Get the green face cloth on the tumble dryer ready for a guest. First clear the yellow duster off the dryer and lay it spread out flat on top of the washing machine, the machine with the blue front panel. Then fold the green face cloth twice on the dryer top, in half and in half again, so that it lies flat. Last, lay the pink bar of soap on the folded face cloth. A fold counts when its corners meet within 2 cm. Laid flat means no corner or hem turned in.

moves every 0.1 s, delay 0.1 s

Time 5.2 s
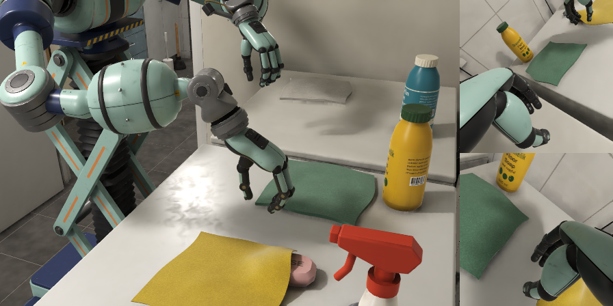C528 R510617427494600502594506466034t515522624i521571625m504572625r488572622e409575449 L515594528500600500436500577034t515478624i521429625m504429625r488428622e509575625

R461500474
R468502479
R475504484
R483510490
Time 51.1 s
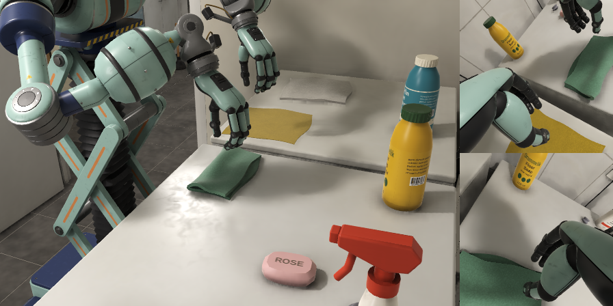C528 R497607471490599508574512434034t515522624i521571625m504571625r487572622e410585454 L513597531497600504441494581034t515477625i521429625m504429625r487428621e514559631

R503502514499518500500 L505488552498503500500
R503503514499518500500 L505488551499502500500
R503503514499518500500e525503514 L505488548499502499500
R503503515499518499500e524484502 L504491538499502499500
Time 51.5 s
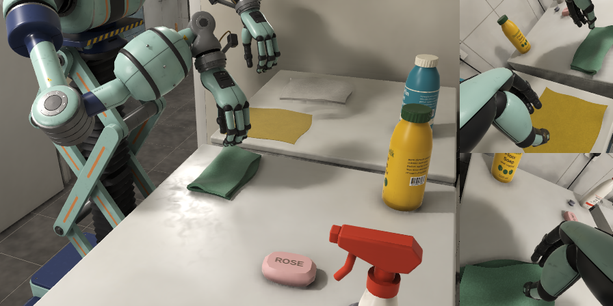C528 R499609477493599509554511416034t515522624i521571625m504571625r487572622e418588460 L515593554499600501444498583034t515477625i521429625m504429625r487428621e510557656

R504502515499517499500e524467493 L502494526
R503502512499518500500e525460493 L500496513499501500500
R503503512500518500500e526463498
R503503513500518500500e527465502
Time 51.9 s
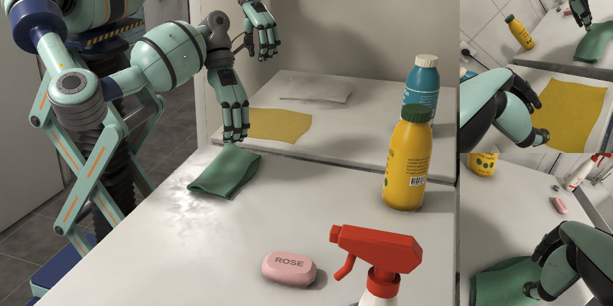C528 R501610483496600509530509405034t515522624i521571625m504571625r487572622e427578459 L517590566500600500446500584034t515477625i521429625m504429625r487428621e505555670

R503503514500518500500e527471507
R503502515499519499500e527475511 L499499501
R503502515499519499500e527478514
R503502514499518500500e526481516
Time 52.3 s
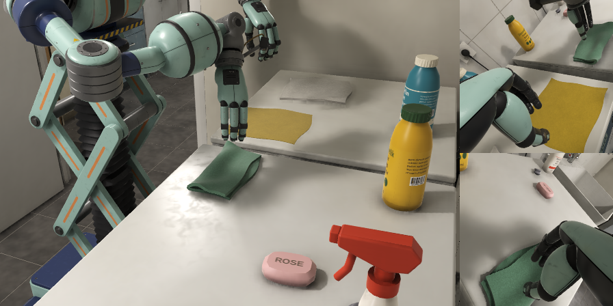C528 R503612488499600509503509400034t515522624i521571625m504571625r487572622e436565460 L517590566500600500447500584034t515477625i521429625m504429625r487428621e505555670

R503502514499517500500e524484517
R503502514499517499500e522489518
R502502513500516499500e520492518
R501502510500513500500e517494516
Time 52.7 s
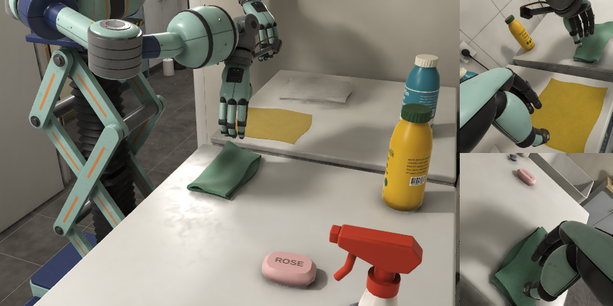C528 R505613494502600507476507403034t515522624i521571625m504571625r487572622e445557465 L517590566500600500446500584034t515477625i521429625m504429625r487428621e505555670

R501500507500509500500e513497513
R499500504
R499499502500501500500
hold
